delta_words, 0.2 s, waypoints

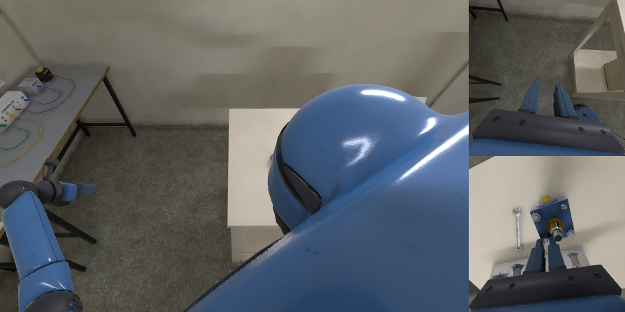R 554 709 555, 0 100 0, -99 0 15, 12. L -521 669 380, 9 82 56, 99 0 -16, 30. Base. Head -48 52. Camera 876, 0 79 62, 100 0 0

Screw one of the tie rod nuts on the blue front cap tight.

R right 3 near 2 cw 29 close 12 L right 0 B500500500 E500500
